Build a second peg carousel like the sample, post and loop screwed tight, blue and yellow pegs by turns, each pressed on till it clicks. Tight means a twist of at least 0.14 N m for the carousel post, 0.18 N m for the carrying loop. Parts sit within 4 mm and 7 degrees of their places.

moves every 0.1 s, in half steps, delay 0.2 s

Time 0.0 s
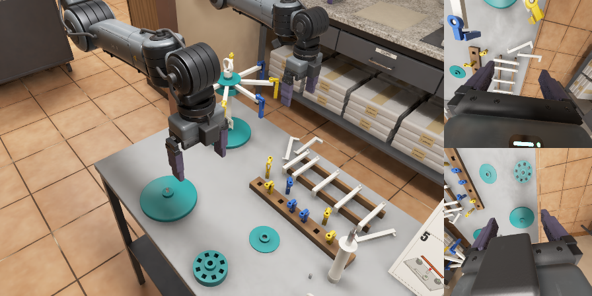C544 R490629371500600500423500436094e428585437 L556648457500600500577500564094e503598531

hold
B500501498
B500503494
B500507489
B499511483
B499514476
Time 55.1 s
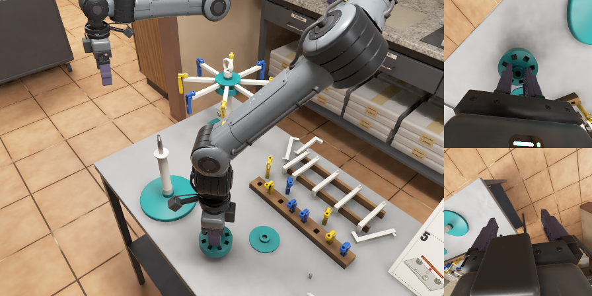C544 R408648487491600496460500592094e493607530 L497685367500600500514500599025e548559364

L486386519501540498500
L475388526501544498500
L469390534501546498500
L461396547500548500500e479438506
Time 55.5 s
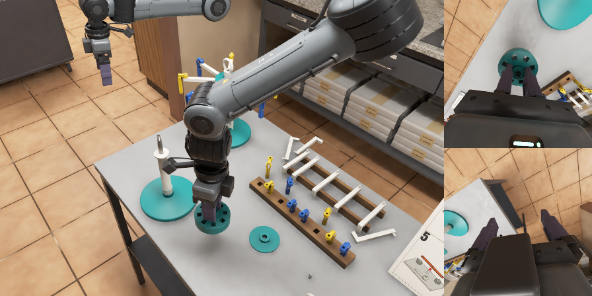C544 R408648487491600496460500592094e493607530 L494661370500600500540500592025e552544360

L454404555500548500500
L445416565501546498500
L436428573501546498500
L430444581500546500500
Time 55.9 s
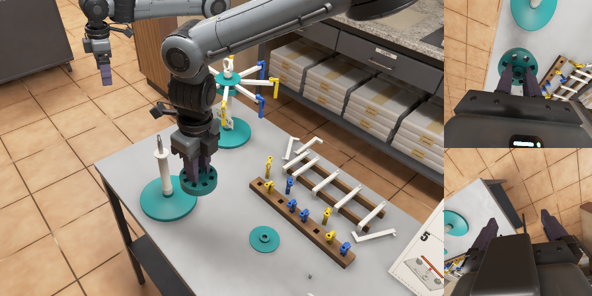C544 R408648487491600497460500592094e493607530 L487641379499600500567501574025e548534361

L429460583500542500500
L434482580502534501500
L439500571502528501500
L461514547500518500500
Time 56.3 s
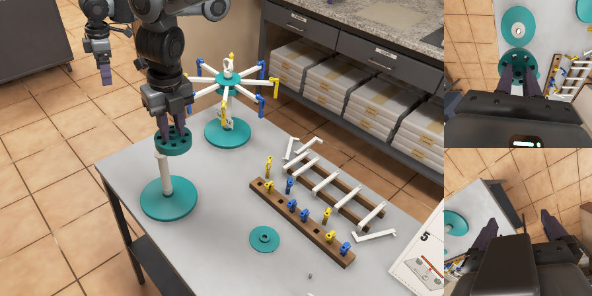C544 R408648487491600497460500592094e493607530 L472628396500600500588500548025e533527371

L480520523500510500500
L494518506
L498510501
L500506500
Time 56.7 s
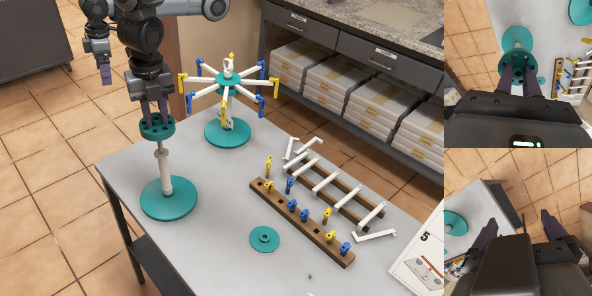C544 R408648487491600497460500592094e493607530 L463630407500600500594499534025e523529379

hold
L502502499
hold
L500500500
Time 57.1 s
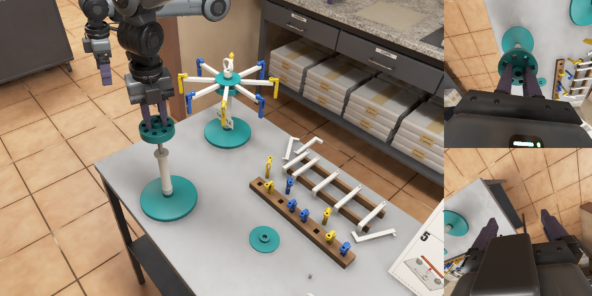C544 R408648487491600497460500592094e493607530 L462632407500600501594500534025e523530380

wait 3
L500502500
L501506498
L501508498498498499500
L500510500
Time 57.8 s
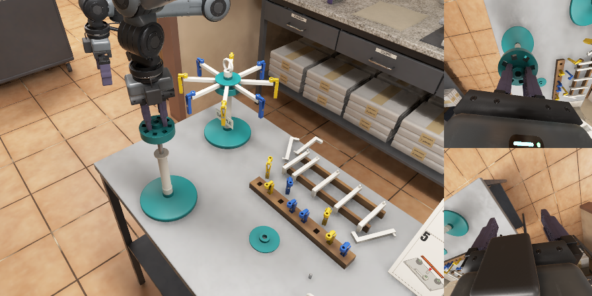C544 R408648487491600497460500592094e493607530 L462633407500600501594500534025e523530380

L498510499500500500500
L498510499
L500510500
L500510500
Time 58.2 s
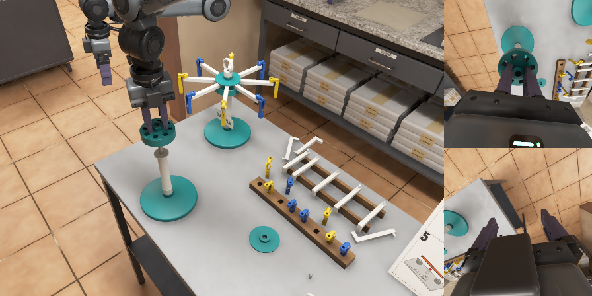C544 R408648487491600497460500592094e493607530 L462635407500600500594500534025e522532380

L501510498
L500510500
L500510500
L500510500
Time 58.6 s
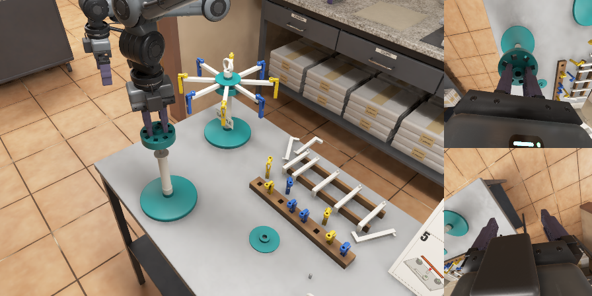C544 R408648487491600497460500592094e493607530 L462637407500600500594500534025e522533380

L500510500
L500510500e497500503
L500510500e496498501
L500508500
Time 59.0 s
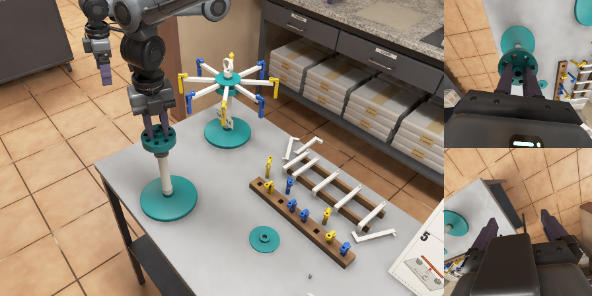C544 R408648487491600497460500592094e493607530 L462640407500600500594500534025e521534381

L500510500
L500512500
L500508500
L500508500
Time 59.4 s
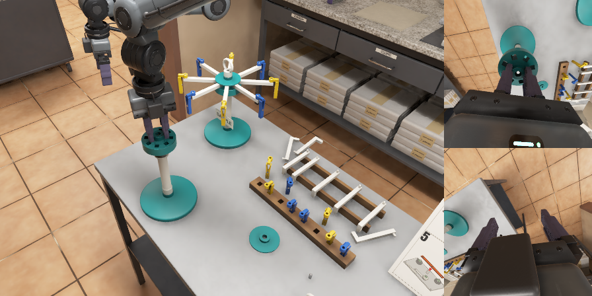C544 R408648487491600497460500592094e493606530 L462642407500600500594500534025e521535382

L500510500
L500510500
L500510500
L500510500
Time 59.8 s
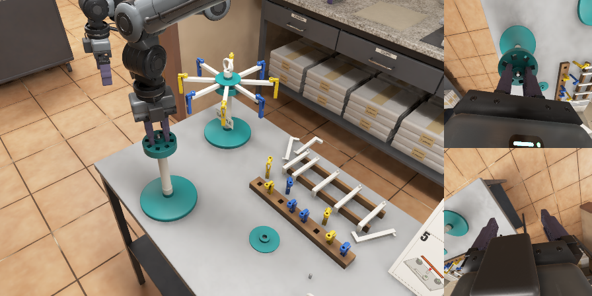C544 R408648487491600497460500592094e493606530 L462644407500600500594500534025e520537382

L500510500
L498510499
L500510500
L500508500
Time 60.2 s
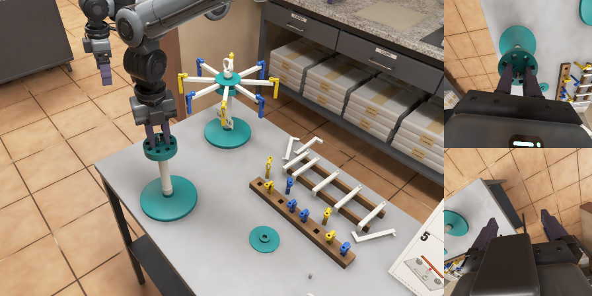C544 R408648487491600497460500592094e493606530 L462647407500600500594500534025e520538383

L500506500
hold
hold
L500500500
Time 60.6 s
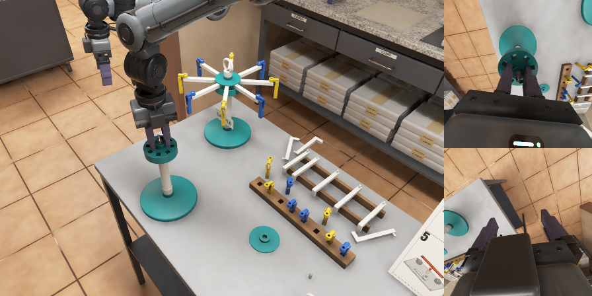C544 R408648487491600497460500592094e493606530 L462649407500600500594500534025e520539383

hold
L500500500500500500520
hold
hold
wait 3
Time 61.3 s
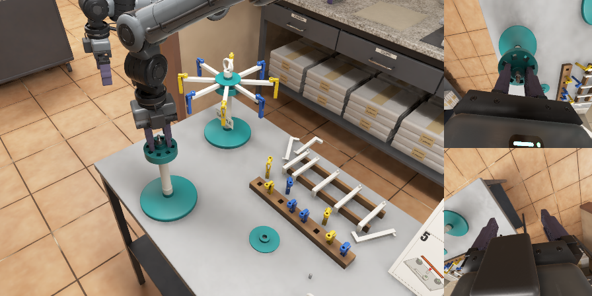C544 R408648487491600497460500592094e493606530 L462649407500600500594500534038e520539383

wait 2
L500492500
L500480500
L500460500
L502444499500496500481
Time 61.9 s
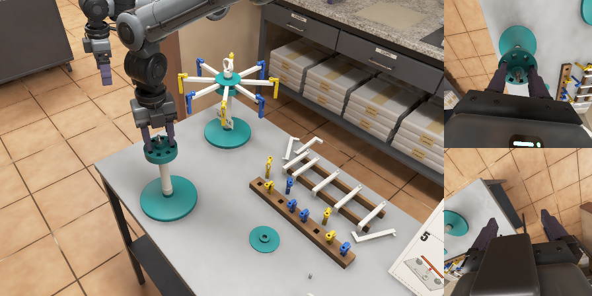C544 R408648487491600497460500592094e493606530 L462647407500600500594500534045e520538382

L522428504502484499500
L546420514502468499500
L577442523503456497500
L603474531506448495500
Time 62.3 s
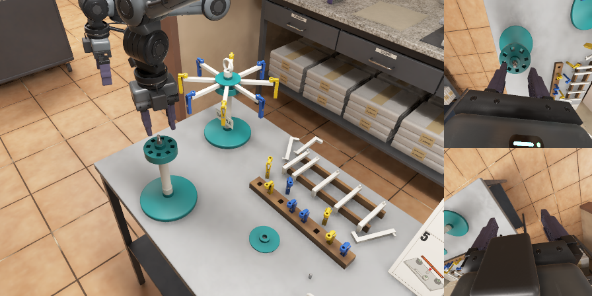C544 R408648487491600496460500592094e493606530 L467632408500600501589500546044e526530377

L617500535506444495500e563510450
L616514537506440494500e556516460
L612526538506438494500
L607532539504436493500
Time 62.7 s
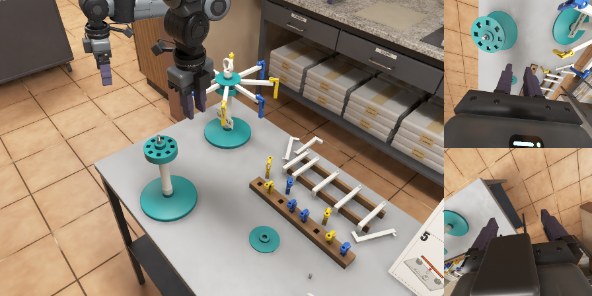C544 R408648487491600496460500592094e493607530 L491630416501600505562495578026e539531366

L607538541505434491500
L603542539505434491500
L601546539505434489500e533540487
L599548540505434489500
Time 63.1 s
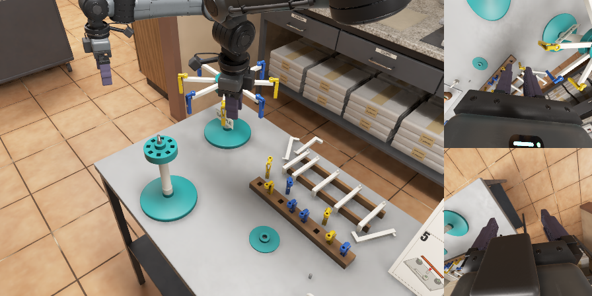C544 R408648487491600496460500592094e493607530 L514638425503599510517490598026e549540361

L595552544503434489500
L595558545503434489500
L589562546504434487500
L586566547504436487500
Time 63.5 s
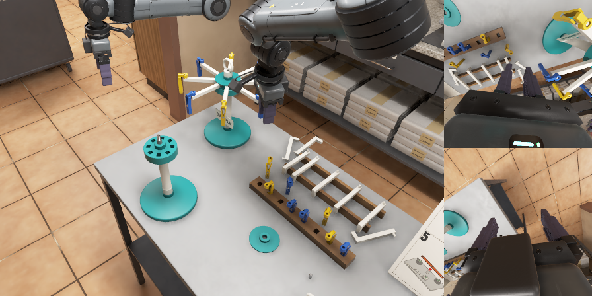C544 R408648487491600497460500592094e493606530 L535649434505599515467487593026e555551360

L579572551502438486500e519568514
L572578553502440486500e519572520
L556586557502442486500e517578528
L545592558502446486500e512580535
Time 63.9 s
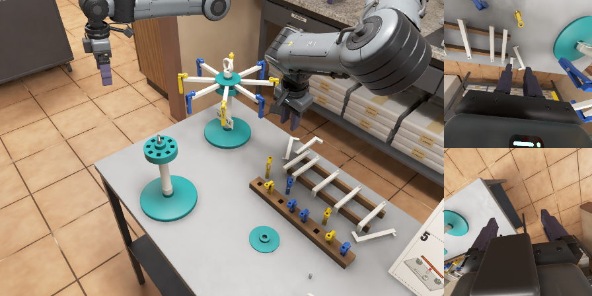C544 R408648487491600497460500592094e493606530 L553665446507598520426491567026e560567363

L521590556502452488500e500576542
L501582551501460490500e493566544
L491560537502474494500e491546535
L490538520501486498500
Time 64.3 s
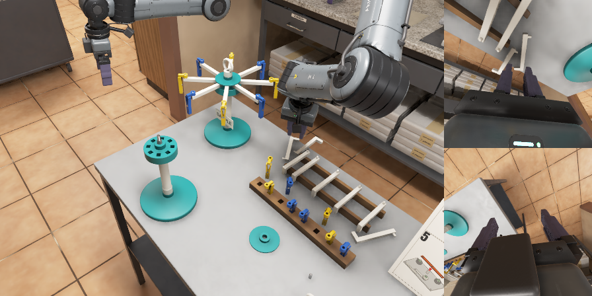C544 R408648487491600497460500592094e493607530 L558683456508597524408498538026e561580369

L494520506
L499510504
L499506502500500500500
L500504500
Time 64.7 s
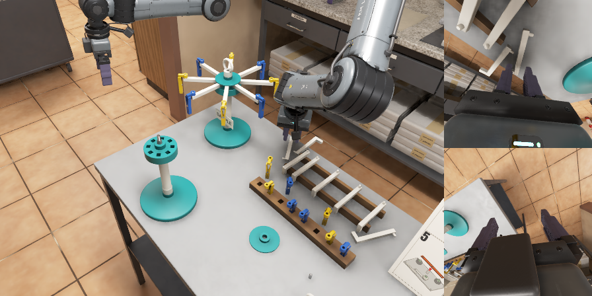C544 R408648487491600497460500592094e493607530 L557691461508597525404500529026e559588375

L500502500
hold
hold
L501510502
L503522505
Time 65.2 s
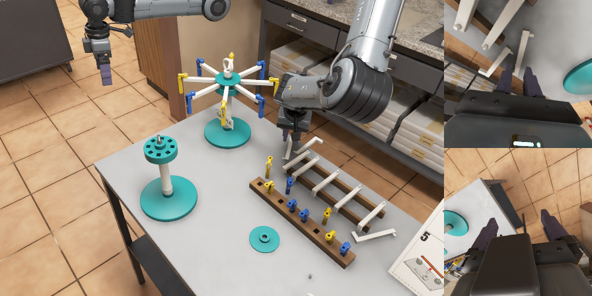C544 R408648487491600497460500592094e493607530 L557692461508597525404500529026e559588376

L503530509
L502532509
L500526506
L501516502
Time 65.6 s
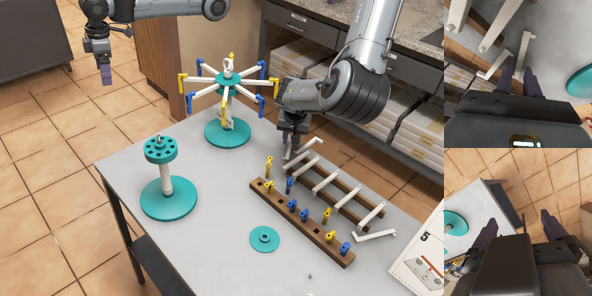C544 R408648487491600497460500592094e493607530 L557696462508597525404500529026e559590377

L501506502
L500502500
hold
L500500500500500500473
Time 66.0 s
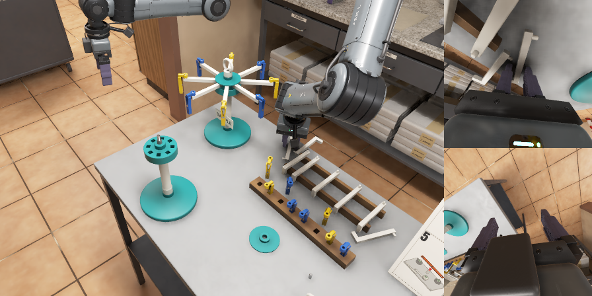C544 R408648487491600497460500592094e493607530 L558700463508597525404500529026e559592379

L500500500
hold
hold
hold
hold
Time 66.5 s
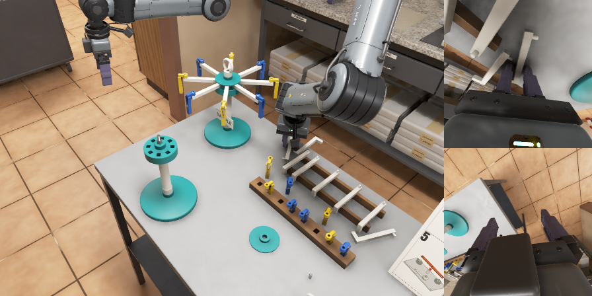C544 R408648487491600497460500592094e493607530 L558700463508597525404500529014e559592379

hold
hold
L500492500
L500482500
L498464499501498502500
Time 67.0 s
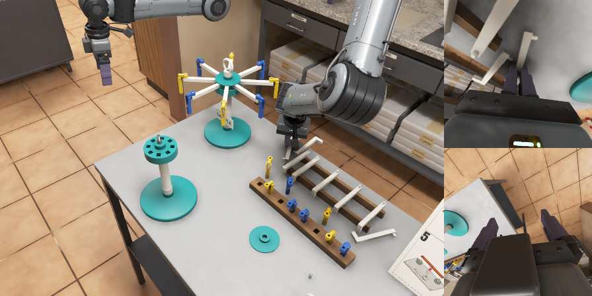C544 R408648487491600497460500592094e493607530 L558699463508597525404500529011e559592379

L495446494502498507500
L483436472506494523500e544448444
L469432449514490538500e600428424
L454434430515488548500e638424429
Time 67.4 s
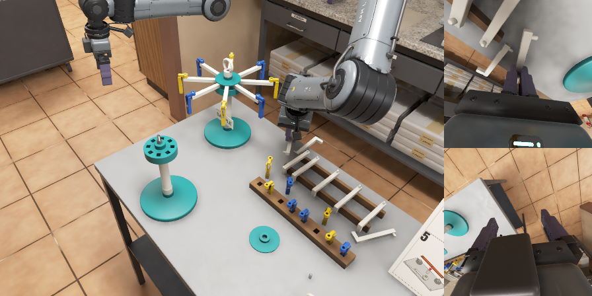C544 R408648487491600497460500592094e493607530 L556690462503596526404495528011e561589376

L445440421515486553500
L434444420514486557500
L427444415514488558500
L425446417512488558500
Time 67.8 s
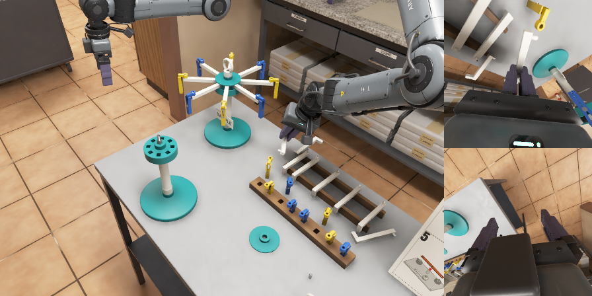C544 R408648487491600496460500592094e493606530 L545675444462586535412455515011e590570361

L422446418512488556500
L420446419510488555500
L417446421509490553500
L412448425508490550500e487512502
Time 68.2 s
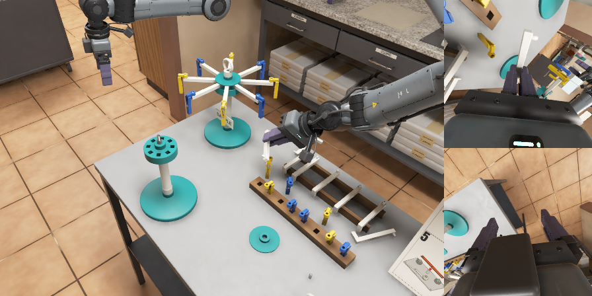C544 R408648487491600496460500592094e493606530 L530664428432563537433426505011e599563359

L407450428506490548500e474522503
L402450431504492543500e469528505
L399452434503492539500e465528506
L395454439500492534500
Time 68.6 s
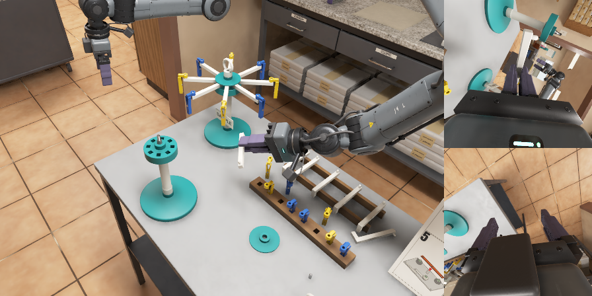C544 R408648487491600497460500592094e493607530 L508652410410529533468405497011e596566360

L392458444500494529500
L388464449497494524500
L387468458496494520500
L391474467495496515500e440522513
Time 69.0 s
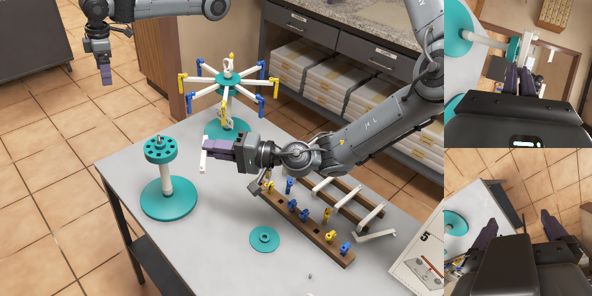C544 R408648487491600497460500592094e493606530 L484642397405508529491400496011e586573362

L403482475495498511500e439522515
L433496486496498505500e456518514
L466510494498498501500
L490516499
